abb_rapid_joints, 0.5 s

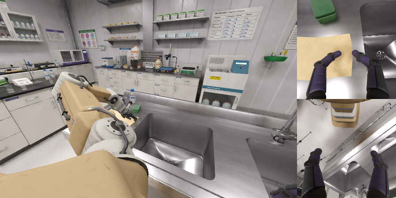R joints 164 -16 -121 81 -27 74 124, 281 40 305, 0 0 -100, 0 100 0, 126, tips 0 -74 146, 0 74 147. L joints 64 122 -99 94 -23 0 -159, 158 782 28, 41 39 -82, 69 -72 0, 27, tips 0 23 146, 0 -21 147. Torso joints 465. Camera 51 92 517, 29 86 -42, 95 -32 0
T_ROB_R: MoveAbsJ [163.7,-16.3,-121.5,81.3,-26.7,73.9,123.9], vmax, fine, tool0;
T_ROB_R: g_MoveTo 126.1;
T_ROB_R: Set_thumb [0.0,-74.4,146.1];
T_ROB_R: Set_index [0.0,73.6,146.7];
T_ROB_L: MoveAbsJ [64.0,122.5,-99.4,94.0,-23.2,0.2,-158.7], vmax, fine, tool0;
T_ROB_L: g_MoveTo 27.4;
T_ROB_L: Set_thumb [0.0,22.6,146.3];
T_ROB_L: Set_index [0.0,-21.4,146.6];
Set_torso [464.7];

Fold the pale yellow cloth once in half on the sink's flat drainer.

T_ROB_L: MoveAbsJ [64.6,121.5,-102.0,93.3,-21.1,0.1,-159.2], vmax, fine, tool0;
T_ROB_L: g_MoveTo 27.2;
T_ROB_L: Set_thumb [0.0,22.3,146.5];
T_ROB_L: Set_index [0.0,-21.7,146.7];
